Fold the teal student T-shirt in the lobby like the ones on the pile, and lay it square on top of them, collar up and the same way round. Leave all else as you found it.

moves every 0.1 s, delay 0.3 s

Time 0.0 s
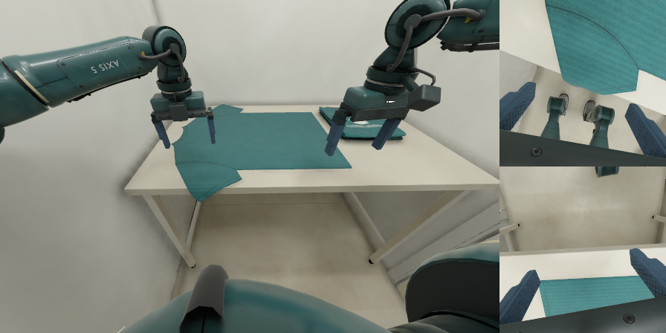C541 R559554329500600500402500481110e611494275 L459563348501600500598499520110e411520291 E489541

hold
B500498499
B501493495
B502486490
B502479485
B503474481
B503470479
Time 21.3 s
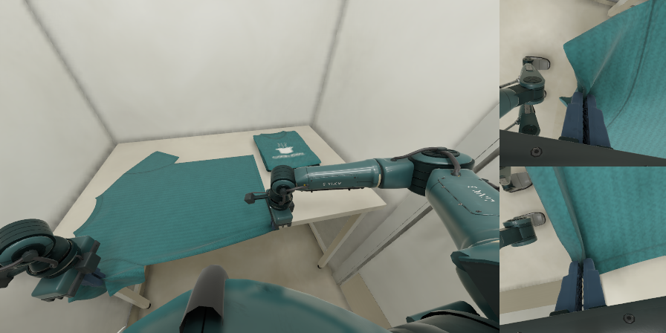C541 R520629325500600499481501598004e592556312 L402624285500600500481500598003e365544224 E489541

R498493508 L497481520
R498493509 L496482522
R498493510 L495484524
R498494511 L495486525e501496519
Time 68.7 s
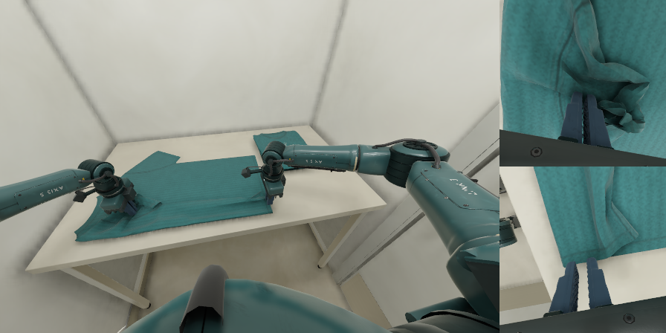C541 R518627348500600500481500598012e584555316 L391634340499600506481494598004e380552267 E489541

L500501500
L500502500
hold
L500502500
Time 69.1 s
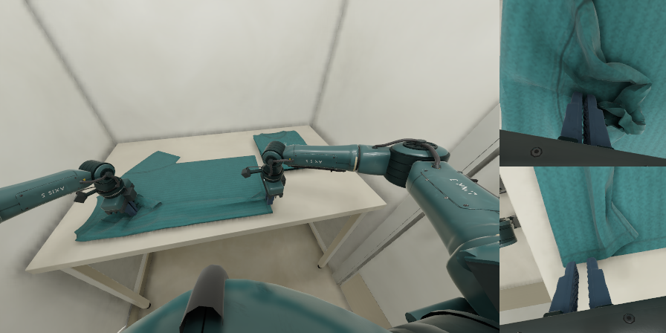C541 R518627348500600500481500598012e584555316 L391635340499600506481494598004e380553268 E489541

L500502500
L500502500
hold
hold
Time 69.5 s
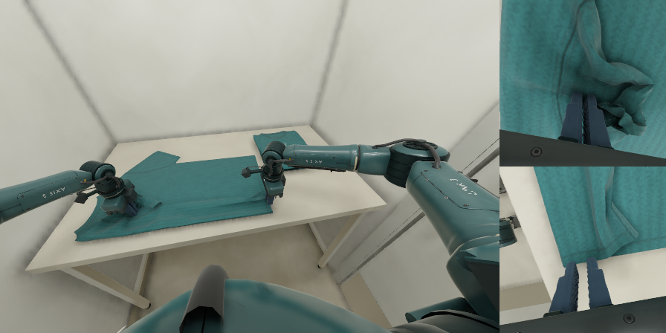C541 R518627348500600500481500598012e584555316 L391635340499600506481494598004e380553268 E489541

L500501501500500500510
L499501503
L499502505500500500518
L499502505
L499501505499500500512
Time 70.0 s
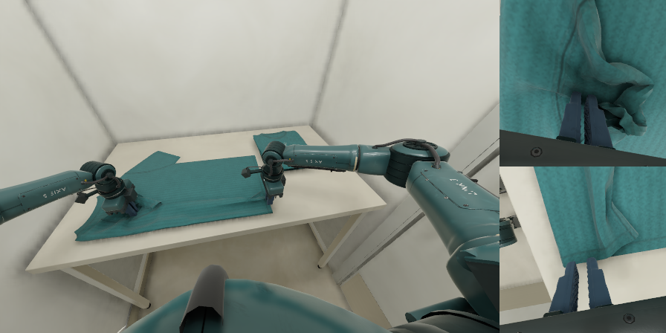C541 R518627348500600500481500598012e584555316 L391635341499600506481494598014e381553268 E489541

L499502506
L499502506500500500512
L499501506
L499502505500500500512
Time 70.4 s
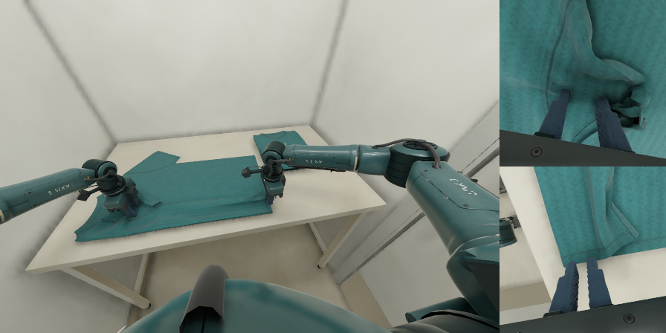C541 R518627348500600500481500598012e584555316 L390636343499600505481495598034e383554271 E489541

L499502505
L499502505500500500511
L499502506
L499502505
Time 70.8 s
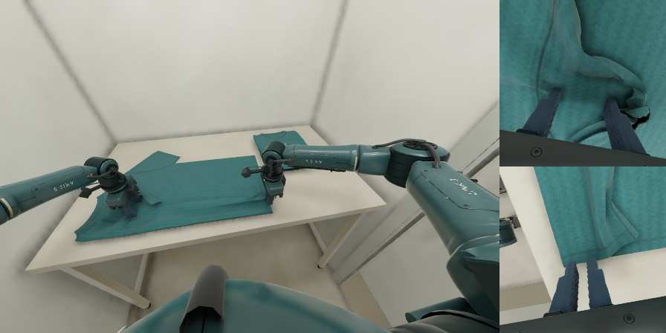C541 R518627348500600500481500598012e584555316 L390635345499600505481495598054e384554272 E489541

hold
L499502502
hold
hold
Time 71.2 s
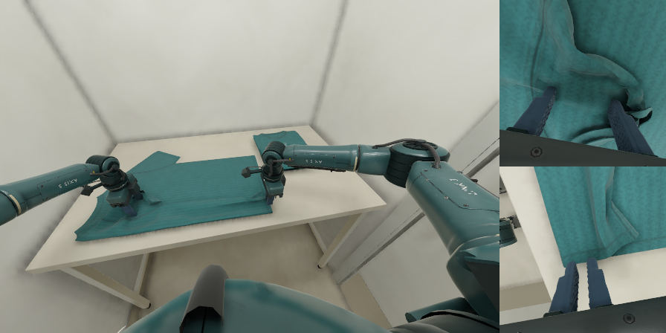C541 R518627348500600500481500598012e584555317 L390635347500600505481495598064e386555274 E489541

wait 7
L500502501501500500509
L500502502
L499502504500500500513
L499502505
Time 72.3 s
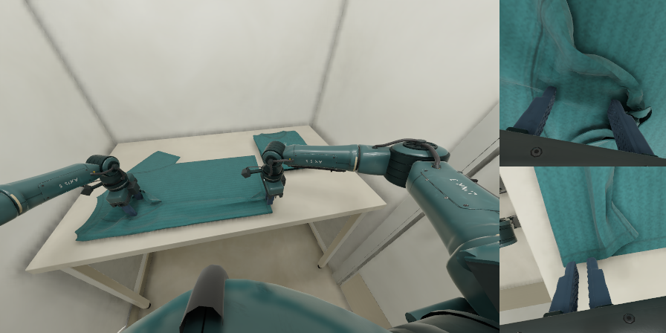C541 R518627348500600500481500598012e584555317 L390635347500600505481495598065e386555274 E489541

L499502505500500500510
L499502506
L499502505501500501510
L499502505
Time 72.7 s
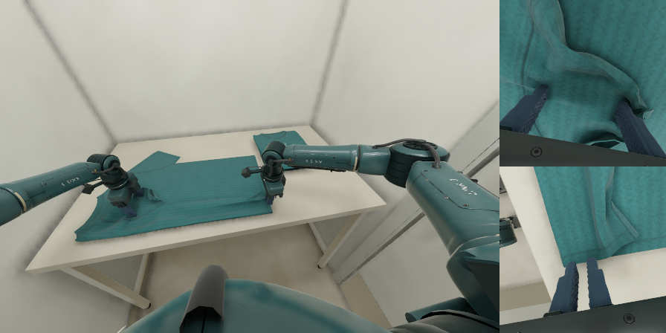C541 R518627348500600500481500598012e584555316 L389635349500600505481495598086e388555276 E489541

L499502505500500500510
L499502506
L499502506
hold
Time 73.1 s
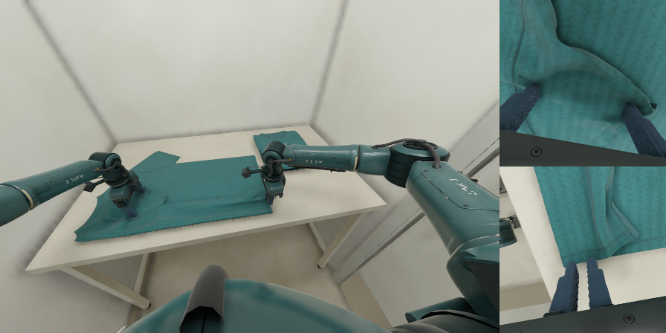C541 R518627348500600500481500598012e584555317 L389635351499600505481495598105e390555278 E489541

hold
hold
hold
hold
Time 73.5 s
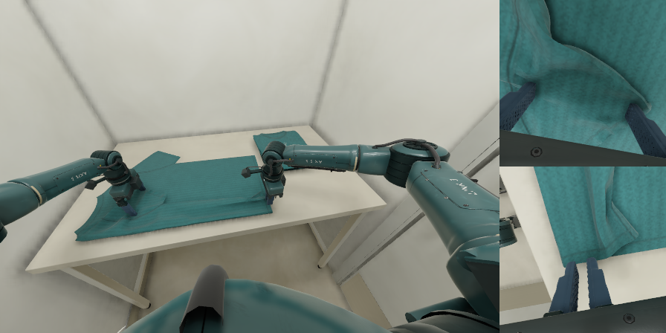C541 R518627348500600500481500598012e584555316 L389635353500600504481496598110e392556280 E489541

R499498504500500500526 L499498501
R498495509 L499493501
R497491514 L500487501
R497489517 L500482500501500500490
R498488518 L500480499501500500489
R497488518 L500480499500500500468
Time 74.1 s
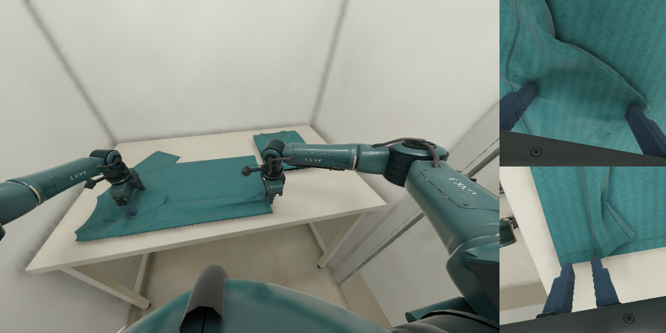C541 R517626350500600500481500598026e583554317 L388634353499600505481495598110e391555279 E489541

R497488519 L500480500
R497489518 L500481500500500500464
R497488518 L500481500
R497488518 L500482500500500500467
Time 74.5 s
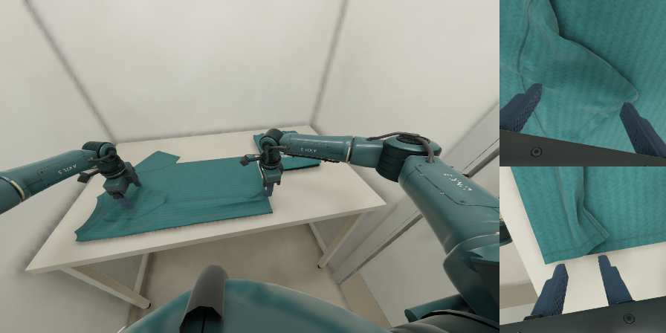C541 R516620359500600500481500598038e578552319 L389625353499600506481494598087e388550277 E489541

R497491514 L500485500
R498494510 L501489500
R499497505 L500494500
R500499502
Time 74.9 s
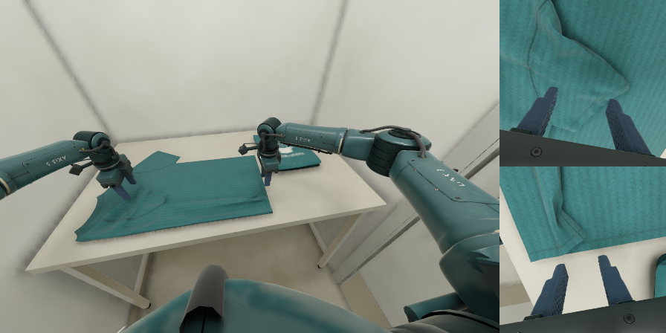C541 R515615366500600499481501598038e573550321 L389617353499600506481494598051e386546276 E489541

hold
hold
hold
B506503494
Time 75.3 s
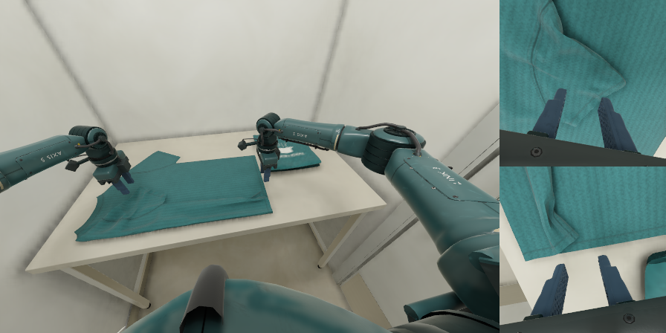C541 R514614368500600500481500598038e572549321 L389614353499600506481494598040e386546276 E489541

B518508484
B531512474
B542516465
B550519458
R500500500 B556521453
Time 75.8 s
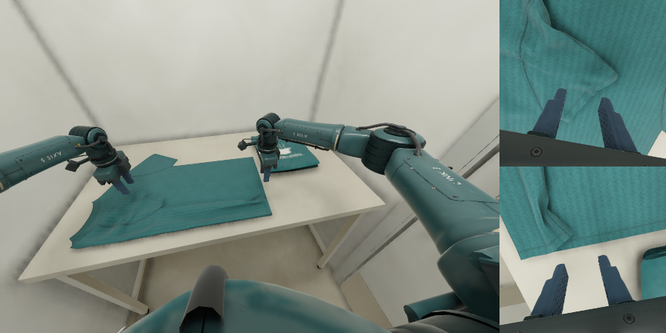C541 R514614368500600500481500598038e572549322 L388614353499600506481494598040e386546276 E489541

B558521451
B557520452
B553519455
B546517461
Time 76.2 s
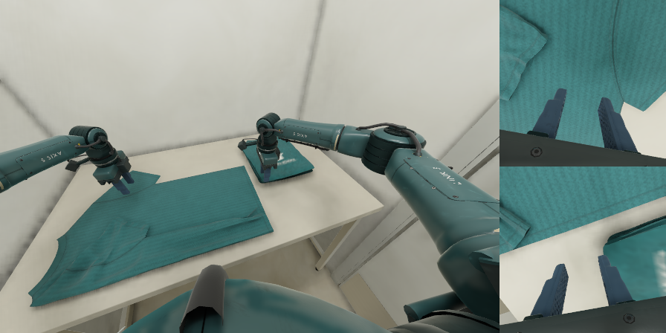C541 R514614368500600500481500598038e572549321 L389615353499600506481494598040e386546276 E489541

B536514469
L500499499501500501500 B524509479
B511505489
hold
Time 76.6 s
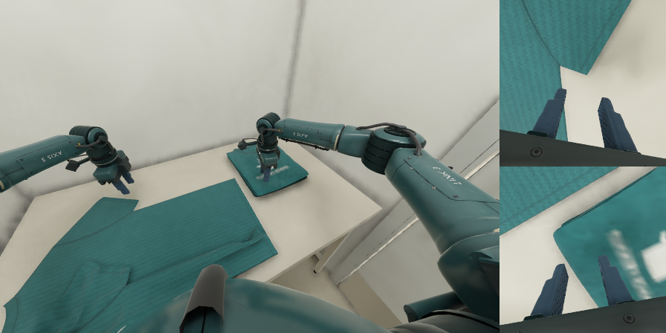C541 R515614368500600499481501598038e572549320 L389615353499600505481495598040e386546275 E489541

hold
hold
hold
hold
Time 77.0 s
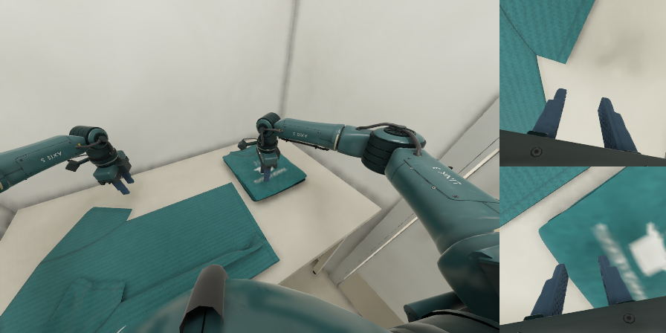C541 R514614368500600500481500598038e572549321 L388614353498600506481494598040e386546276 E489541

hold
hold
E512504
E539514
E571526
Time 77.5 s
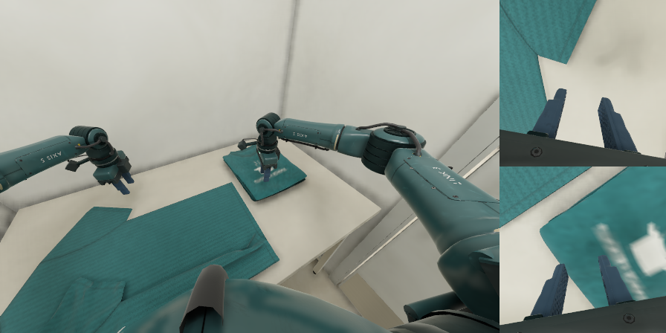C541 R514614368500600500481500598038e572549321 L389614353499600506481493598040e386546276 E489541

E595534
E601536
E584530
E553519
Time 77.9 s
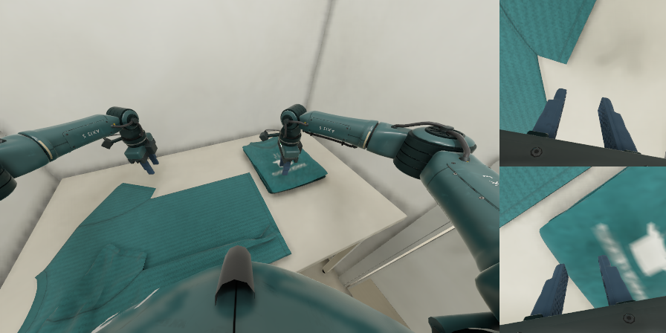C545 R539613364500600500499500600038e587548307 L413613372500600506499494600040e396544297 E500545

hold
hold
hold
hold
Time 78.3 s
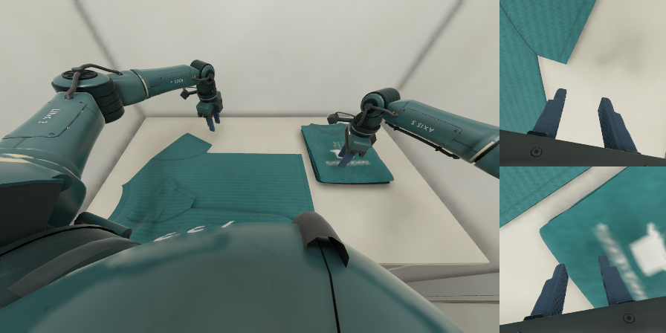C552 R583610344500600500533500594038e608546274 L466611395502600506533494594040e425542330 E519552

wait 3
L500499500
R500499500e501503500 Le499503500
Re501505500
Re501507500 Le498507500
Re501507500 Le498508500
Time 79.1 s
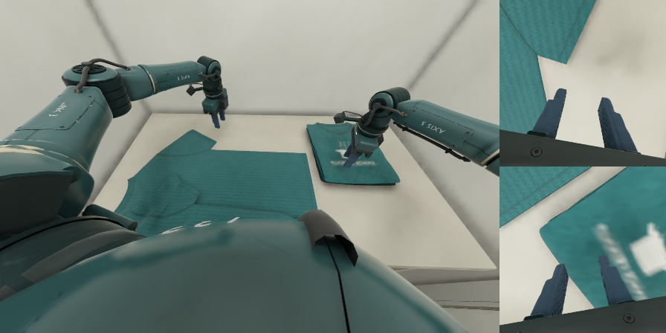C552 R584610344500600500534500594038e609546273 L468610395502600506534493594040e426542330 E520552

Re502509500 Le498510500
Re501510500 Le498510500
Re501511500 Le498511500
Re501511500 Le499512500
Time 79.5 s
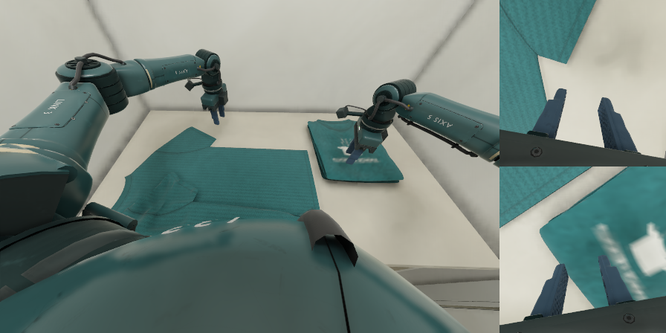C552 R584604344500600500534500594038e610543273 L468604395502600506534493594040e425540330 E520552

Re501511500 Le499512500
Re500510500 Le499512499
Re500509500 Le500511500
R500501500e500509500 Le500509499
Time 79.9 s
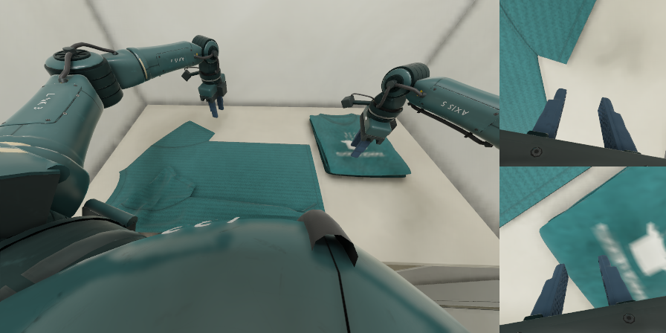C552 R584596344500600500534500594038e610539273 L468596395502600506534493594040e424536330 E520552

Re500508500 L500501500e500506499
Le500505499
R500500500
hold
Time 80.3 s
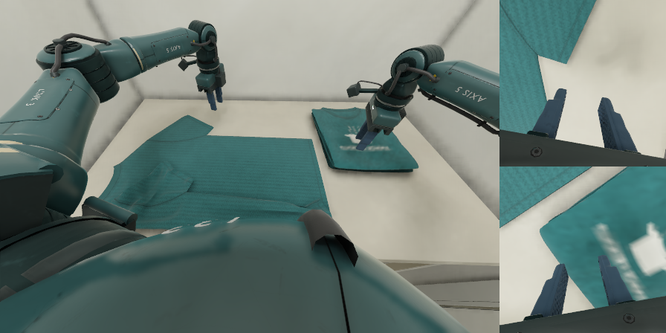C552 R584587344500600500534500594038e610535273 L468588395502600506534493594040e424532330 E520552

hold
hold
hold
hold
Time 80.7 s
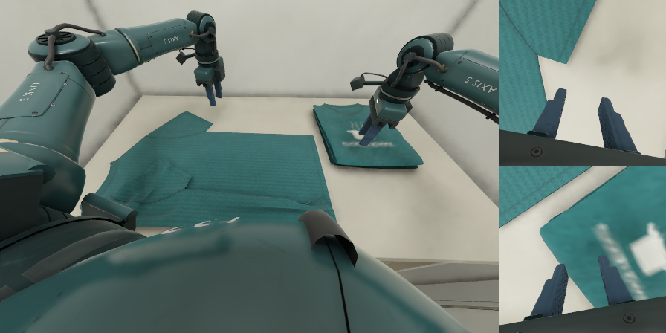C552 R584585344500600500534500594038e610534273 L468585395502600506534493594040e424530330 E520552

R496500503500499500500 L496502501500499500500
R490500507500498500500 L490504502500498500500
R484501512500496500500 L483506504499496500500
R480502516500494500500 L478508505499495500500
R478504517500494500500 L475509505499494500500
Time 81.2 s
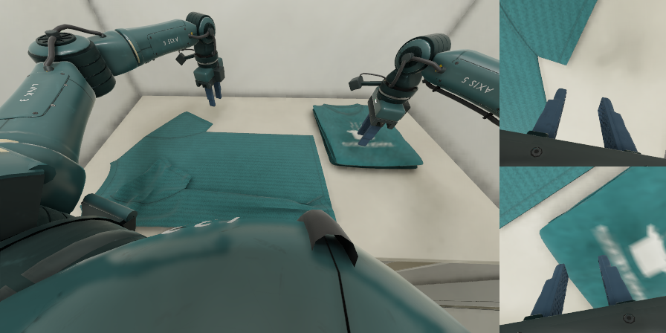C552 R582585345500600499533501594038e608534275 L466586396502600506533494594040e423531330 E520552

R477505518500494500500 L473509506499493500500
R478506518501493500500 L473509506499493500500
R479506517501493500500 L473509506499493501500
R480507516500493500500 L474509506498494501500
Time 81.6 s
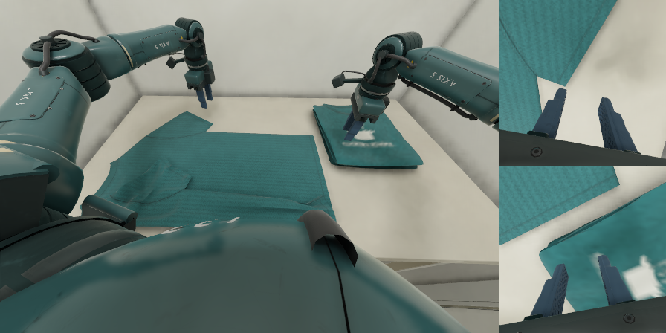C552 R573586352500600499524501597038e599534282 L456590398502600505524495597040e420532329 E520552

R481509516500493500500 L473509506498494500500
R483511516501494500500 L473510506499494500500
R484511515501494500500 L473509506499493500500
R486514514500494500500 L475508505499493501500
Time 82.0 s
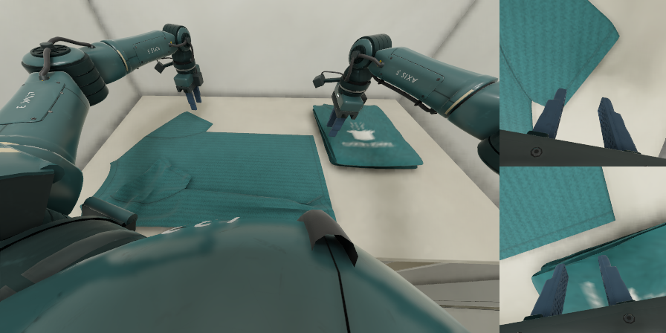C552 R565589358500600499515501599038e591535287 L445593400501600502516498599040e419534328 E520552

R488517512500495500500 L477508505499495501500
R492515509501496500500 L482507504500496500500
R495511506 L488504503500497500500
R497505503500499500500 L494502501
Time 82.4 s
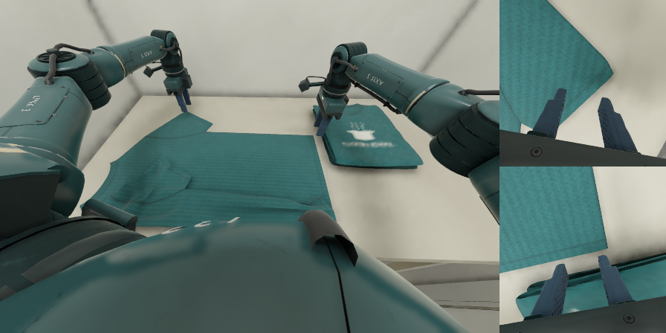C552 R558596365500600499505501600038e576538292 L432598402500600500505500600040e419537328 E520552

R499502501
hold
hold
R501504500 L500504500
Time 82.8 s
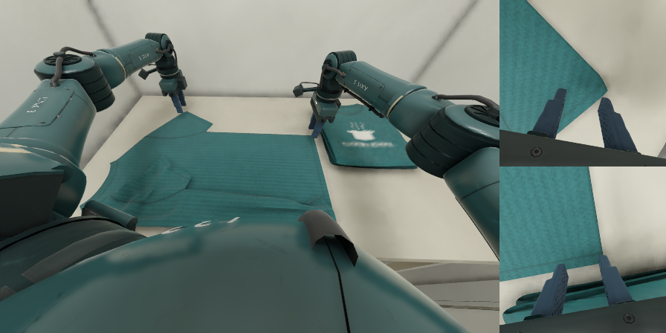C552 R556599367500600500503500600038e572540293 L429599403500600500503500600040e420537329 E520552

R501508501 L500508501
R501512502 L501511501
R501513501 L501512501
R501511501 L500511501
R501510501 L501510500
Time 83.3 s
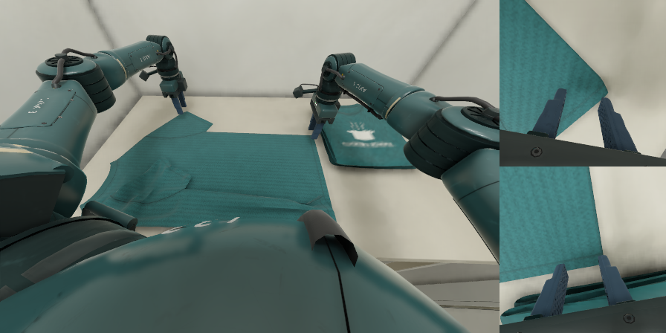C552 R556601367500600500503500600038e571541294 L429601403500600500503500600040e421539329 E520552

L501506500
R500502500
hold
hold
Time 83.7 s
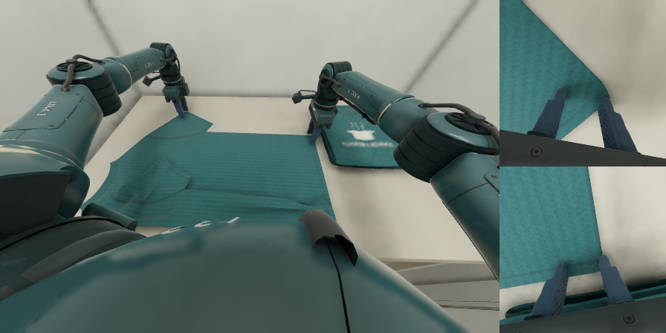C552 R557605367500600500503500600038e569543294 L430605403500600500503500600040e422541329 E520552

hold
R500501500 L500501500
R500503500 L500502500
R500504500 L500504500
R500503500 L500504500
R500503500 L500503500
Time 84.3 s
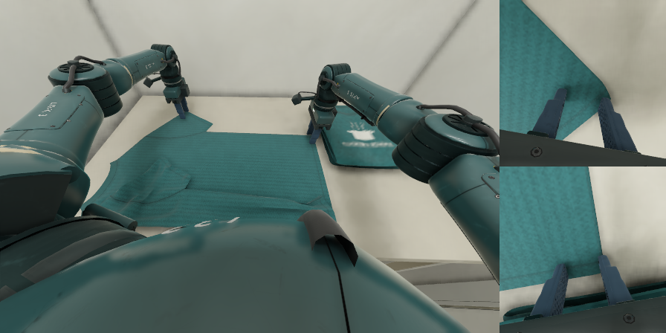C552 R557606367500600500503500600038e569544294 L430606403500600500503500600040e422541329 E520552

R500504500 L500503500
R500504500 L500504500
L500504500
L500504500
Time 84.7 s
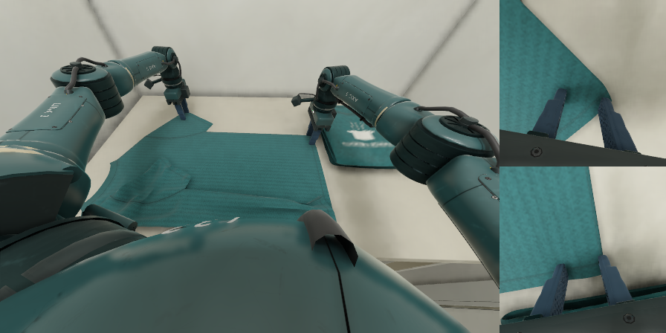C552 R557607367500600500503500600038e569544294 L430607403500600500503500600040e422542329 E520552

R500505500
hold
R500504500
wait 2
R500504500500500500493 L500504499499500500493
R500504498 L500504498
R500504497501500500492 L500504497500500500490
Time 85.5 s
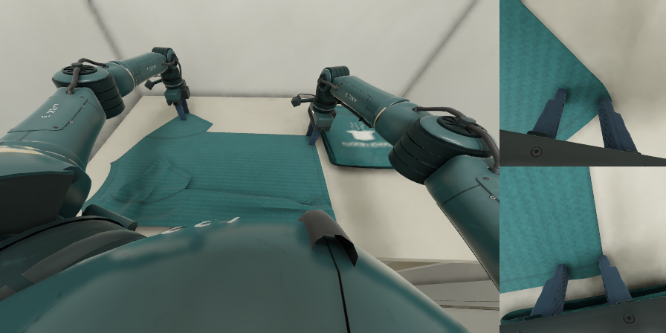C552 R557607368500600500503500600038e568544294 L430608404500600501503499600040e422542330 E520552

R500504497 L499504496
R500504497500500500495 L499504496499500500492
R500504497 L499504496
R500504497500501500494 L499504496499500501494
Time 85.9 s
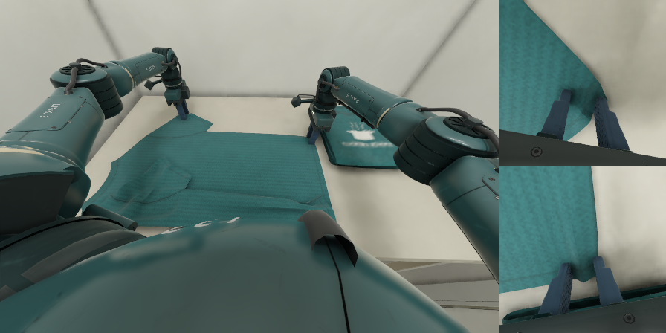C552 R557607367500600501502499600025e572544293 L430608403500600501503499600028e420542329 E520552

R500504496 L499504495
R500504496500500501493 L499504495500500500493
R500504494499500501493 L499504494500500500493
R500504495 L499504494
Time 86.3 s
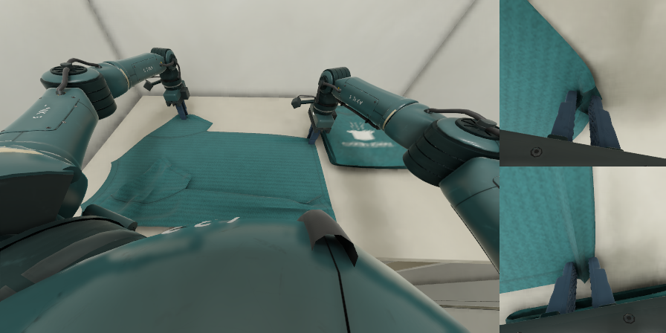C552 R557607365501600501503499600014e575544293 L430608401500600500503500600015e418541328 E520552

L499504496499500500495
hold
R500504499
hold
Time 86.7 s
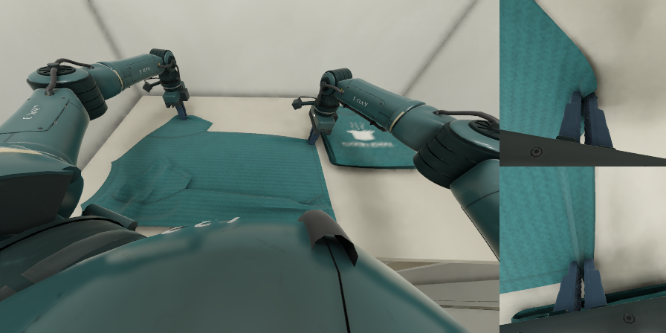C552 R557607364500600501503499600006e578545292 L429607399500600501503499600004e414541326 E520552

hold
R500503499 L499500499
R500501499 L499495498
R500499498 L500487497
R500496498500500500500 L500480496
R500493498 L500476494
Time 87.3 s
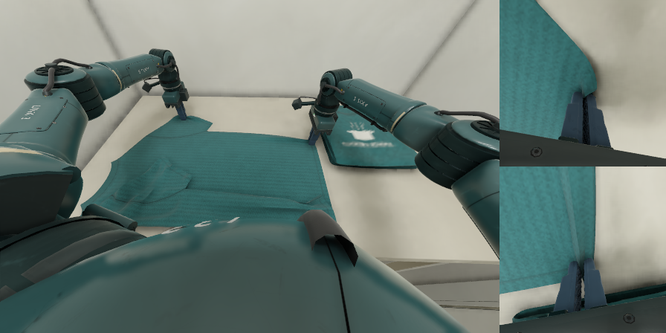C552 R557607363500600500503500600006e578544291 L429607399500600500502500600003e414540326 E520552

R500491497 L500475491
R500491496 L499474487
R500492496 L500475484
R500493495 L500477482499500501500
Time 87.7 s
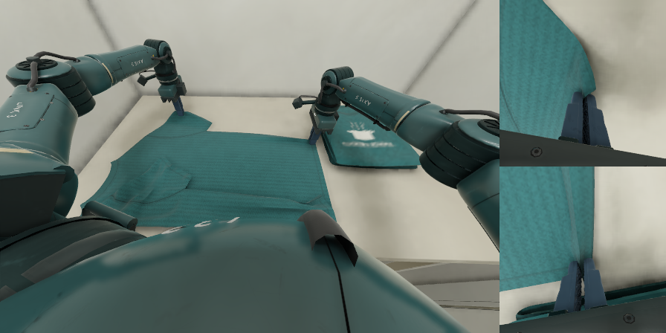C552 R557605362500600500503500600006e580543291 L429598397500600500502500600003e409536324 E520552

R500493494 L499478480
R501493493 L499479478
R500493492 L500481475
R500493492 L500483473
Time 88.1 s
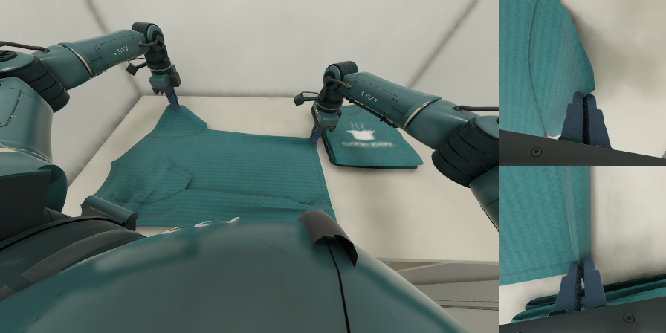C552 R556602360500600500503500600006e584541290 L429588390499600500503500600003e402532319 E520552

R500494492 L499484472
R499495492 L499486471
R500496491 L499488469
R500496491499499500500 L499491468
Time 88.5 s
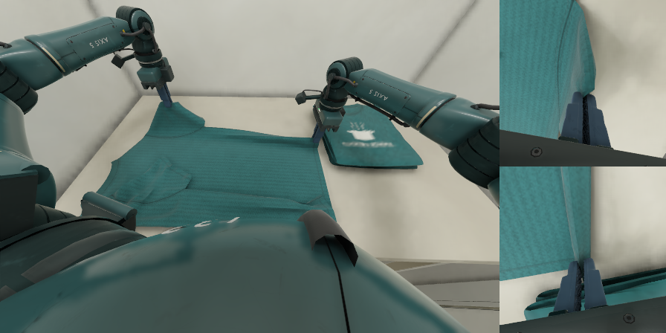C552 R556599357500600500503500600006e588540288 L429579379499600500503500600003e393531311 E520552

R500497491 L499493468
R499498491 L499496468
R500498490 L499498468
R500499491 L499500469
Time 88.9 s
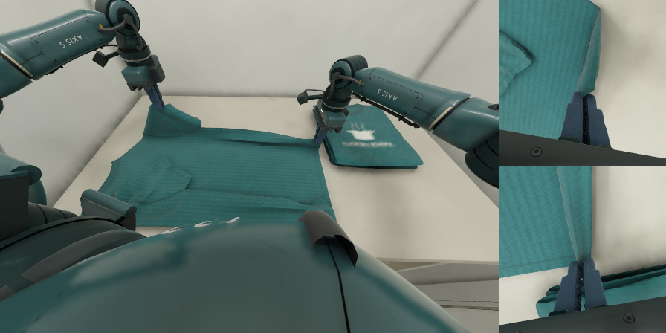C552 R556597353500600500502500600006e592539286 L429574365499600500503500600003e386531303 E520552

R500499491 L499501470
R500501492 L499504470
R500501492 L499507471
R500502492 L499510473
